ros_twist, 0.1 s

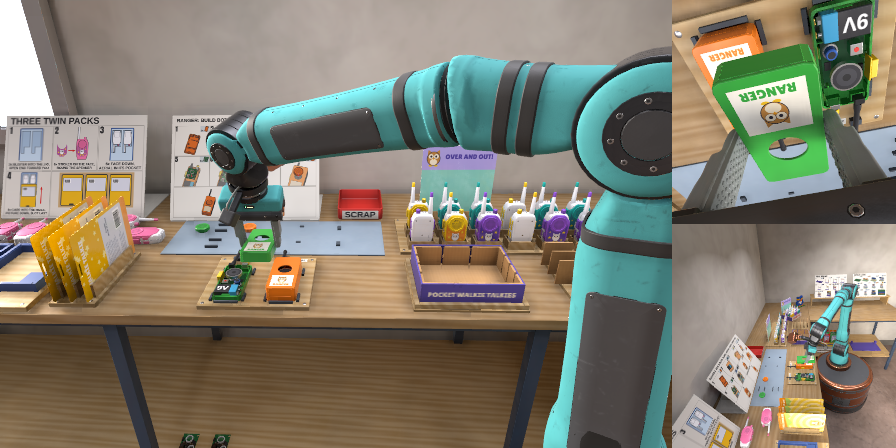R -137 593 118, 17 24 -96, -83 56 -1, 57. Base. Camera -413 -143 523, 47 77 -43, 85 -53 -2

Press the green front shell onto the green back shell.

twist: {linear: {x: -0.125, y: 0.115, z: -0.038}, angular: {x: 0.00, y: 0.00, z: 0.00}}
gripper: {position: 0.048}
cmd_vel: {linear: {x: 0.000, y: 0.000}, angular: {z: 0.00}}
